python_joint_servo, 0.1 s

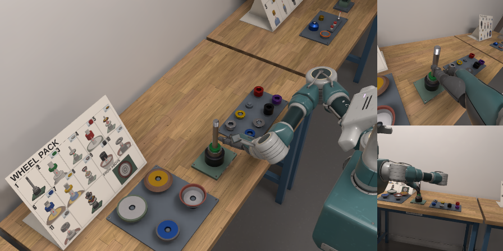R joints 78 45 -91 137 -143 107 -31, 460 -99 129, 35 26 -90, 58 -81 -1, 16, tips 69 87 87, 30 112 119, 6 126 123, -20 125 116, -42 94 104. Torso joints 747. Base. Camera 32 709 1244, 41 -55 -73, -81 -58 -2
arm.servo_j([1.365, 0.781, -1.594, 2.387, -2.499, 1.875, -0.537])
arm.gripper.move(0.016)
arm.move_thumb(0.069, 0.087, 0.087)
arm.move_index(0.030, 0.112, 0.119)
arm.move_middle(0.006, 0.126, 0.123)
arm.move_ring(-0.020, 0.125, 0.116)
arm.move_little(-0.042, 0.094, 0.104)
torso.move(0.747)
base.move(0.000, 0.000, 0.000)

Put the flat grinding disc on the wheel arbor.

arm.servo_j([1.482, 0.618, -1.707, 2.318, -2.420, 1.845, -0.430])
arm.gripper.move(0.010)
arm.move_index(0.029, 0.107, 0.121)
arm.move_middle(0.006, 0.115, 0.128)
arm.move_ring(-0.019, 0.117, 0.119)
arm.move_little(-0.040, 0.092, 0.105)
torso.move(0.750)
